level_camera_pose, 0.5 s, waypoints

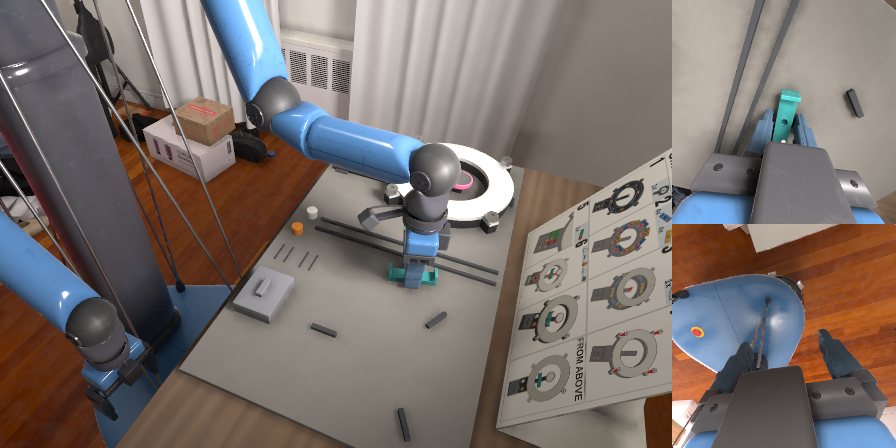R -370 839 416, 0 100 0, -47 0 -88, 94. L 150 607 523, 0 100 0, -12 0 -99, 32. Base. Camera 1393, 2 69 73, 100 -3 0
R408710354500600500453500412094 L537652381500600500488500401032 B500500500

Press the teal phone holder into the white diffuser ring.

L538650381500600500488500401000
